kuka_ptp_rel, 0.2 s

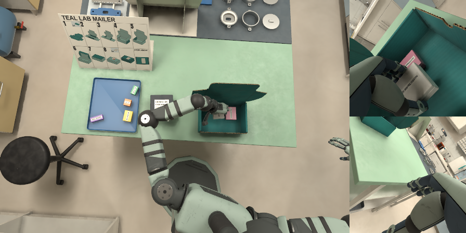R joints 135 59 7 53 -12 -73 -85, 515 -505 993, 10 14 -98, 57 80 17, 81, tips 12 -10 103, 18 88 105, 3 90 106, -11 90 102. L joints 86 41 103 99 64 -4 -98, 506 80 913, 0 -1 -100, -40 92 0, 54, tips 12 -9 104, 17 -78 107, 4 -74 105, -10 -75 102. Torso joints 687. Base. Camera 224 238 1964, 17 5 -98, 35 -94 1

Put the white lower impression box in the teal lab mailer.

R: PTP_REL {A1 -0.30, A2 0.02, A3 0.26, A4 -0.25, A5 0.00, A6 -0.12, A7 0.00}
L: PTP_REL {A1 -1.30, A2 -1.14, A3 -2.33, A4 -3.36, A5 -2.12, A6 -1.44, A7 -5.77}
L: GRIP(39.5)
